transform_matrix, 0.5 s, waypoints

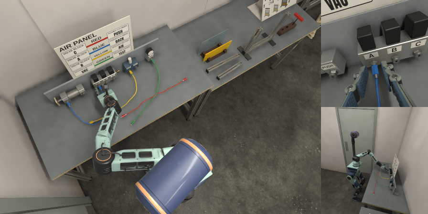R 680 173 72, 82 2 -57, 3 -100 0, 34. Base. Camera -42 223 1376, 30 -23 -93, -52 -85 4
matrix: 0.569 0.028 0.822 0.680 0.019 -1.000 0.021 0.173 0.822 0.004 -0.569 0.072; gripper: 0.034
base: 0.000 0.000 0.000

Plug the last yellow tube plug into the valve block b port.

matrix: 0.557 0.210 0.803 0.644 0.121 -0.978 0.172 0.181 0.821 0.001 -0.570 0.108
